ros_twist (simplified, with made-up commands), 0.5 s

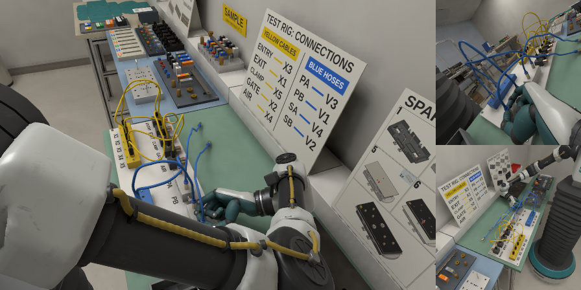R 260 -335 904, -51 76 -41, 83 56 -2, 0, tips 19 36 106, 19 57 109, 7 45 62, -10 44 56, -22 42 51. Base. Camera -151 -354 1480, 77 -4 -64, -5 -100 0

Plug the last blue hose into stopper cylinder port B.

twist: {linear: {x: 0.008, y: 0.006, z: 0.017}, angular: {x: 0.00, y: 0.00, z: 0.00}}
gripper: {position: 0.005}
thumb: {thumb_x: -0.003, thumb_y: -0.058, thumb_z: 0.035}
index: {index_x: -0.010, index_y: 0.059, index_z: 0.043}
middle: {middle_x: 0.000, middle_y: 0.000, middle_z: 0.000}
ring: {ring_x: 0.000, ring_y: 0.000, ring_z: 0.000}
little: {little_x: 0.000, little_y: 0.000, little_z: 0.000}
cmd_vel: {linear: {x: 0.000, y: 0.000}, angular: {z: 0.000}}
